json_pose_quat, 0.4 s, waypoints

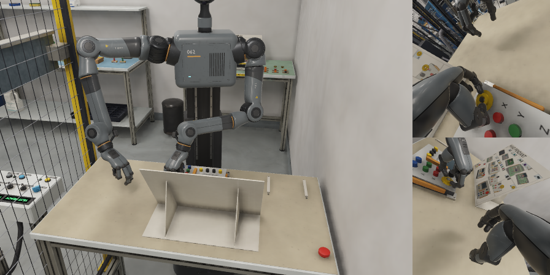R 411 -380 84, 0 0 -100, 66 75 0, 51, tips 16 13 124, 27 81 125, 6 81 125, -13 40 66. L 373 -159 43, -6 11 -99, -71 70 12, 10, tips 18 -27 108, 25 -63 109, 6 -45 63, -14 -43 57. Camera 1590 -121 863, -89 7 -45, 8 100 0
{"right": {"position": [0.411, -0.380, 0.084], "rotation": [0.000, 0.353, 0.936, -0.001], "gripper": 0.051, "thumb": [0.016, 0.013, 0.124], "index": [0.027, 0.081, 0.125], "middle": [0.006, 0.081, 0.125], "ring": [-0.013, 0.040, 0.066]}, "left": {"position": [0.373, -0.159, 0.043], "rotation": [0.005, 0.383, -0.922, -0.061], "gripper": 0.010, "thumb": [0.018, -0.027, 0.108], "index": [0.025, -0.063, 0.109], "middle": [0.006, -0.045, 0.063], "ring": [-0.014, -0.043, 0.057]}}

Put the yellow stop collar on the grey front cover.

{"right": {"thumb": [0.017, 0.014, 0.124], "index": [0.026, 0.080, 0.125]}, "left": {"position": [0.373, -0.160, 0.037], "rotation": [0.005, 0.384, -0.923, -0.039], "gripper": 0.000, "thumb": [0.019, -0.034, 0.105], "index": [0.025, -0.056, 0.106], "ring": [-0.013, -0.043, 0.057]}}
